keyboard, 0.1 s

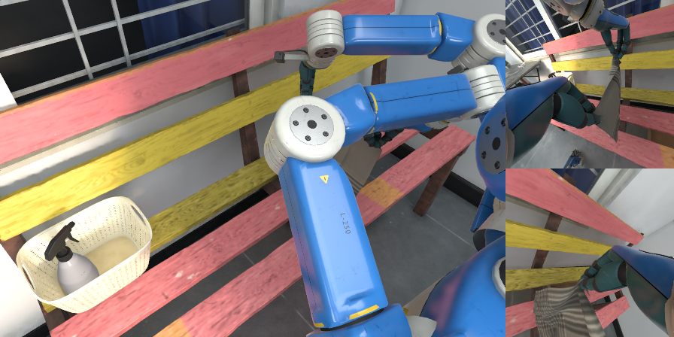R 143 498 770, 1 100 0, 11 0 99, 0, tips 16 42 126, 22 53 126, 4 49 126. L 281 498 591, 4 94 34, 99 -1 -11, 0, tips 14 -35 126, 20 -48 125, 4 -47 126. Base. Camera 866, 1 71 70, 100 -2 0

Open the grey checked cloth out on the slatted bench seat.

R> a1
